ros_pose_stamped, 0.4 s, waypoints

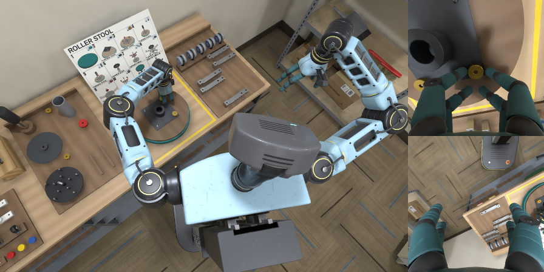R 376 -304 1192, 0 0 -100, 0 100 0, 112, tips 19 -66 131, 19 66 131, -19 66 131, -19 -66 131. L 570 175 847, 0 0 -100, 97 25 0, 30, tips 19 24 131, 19 -23 131, -19 -13 129, -19 13 128. Base. Camera -24 165 1861, 33 -14 -93, -16 -98 9
right_pose: {position: {x: 0.3764, y: -0.3040, z: 1.1916}, orientation: {x: 0.000, y: -1.000, z: -0.001, w: 0.001}}
right_gripper: {position: 0.1117}
right_thumb: {thumb_x: 0.0186, thumb_y: -0.0658, thumb_z: 0.1312}
right_index: {index_x: 0.0186, index_y: 0.0657, index_z: 0.1312}
right_middle: {middle_x: -0.0186, middle_y: 0.0657, middle_z: 0.1312}
right_ring: {ring_x: -0.0186, ring_y: -0.0657, ring_z: 0.1312}
left_pose: {position: {x: 0.5703, y: 0.1752, z: 0.8470}, orientation: {x: -0.611, y: -0.792, z: -0.001, w: 0.001}}
left_gripper: {position: 0.0300}
left_thumb: {thumb_x: 0.0185, thumb_y: 0.0236, thumb_z: 0.1311}
left_index: {index_x: 0.0186, index_y: -0.0226, index_z: 0.1313}
left_middle: {middle_x: -0.0186, middle_y: -0.0129, middle_z: 0.1286}
left_ring: {ring_x: -0.0186, ring_y: 0.0127, ring_z: 0.1284}
base: {forward: 0.0000, left: 0.0000, turn_left: 0.000}

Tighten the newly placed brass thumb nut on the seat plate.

right_pose: {position: {x: 0.3762, y: -0.3037, z: 1.1917}, orientation: {x: 0.000, y: -1.000, z: 0.000, w: 0.000}}
left_pose: {position: {x: 0.5823, y: 0.1862, z: 0.8474}, orientation: {x: -0.161, y: -0.987, z: -0.001, w: -0.002}}
left_gripper: {position: 0.0307}
left_thumb: {thumb_x: 0.0184, thumb_y: 0.0232, thumb_z: 0.1312}
left_index: {index_x: 0.0186, index_y: -0.0239, index_z: 0.1313}
left_middle: {middle_x: -0.0186, middle_y: -0.0224, middle_z: 0.1311}
left_ring: {ring_x: -0.0186, ring_y: 0.0221, ring_z: 0.1309}
base: {forward: 0.0002, left: 0.0001, turn_left: 0.000}
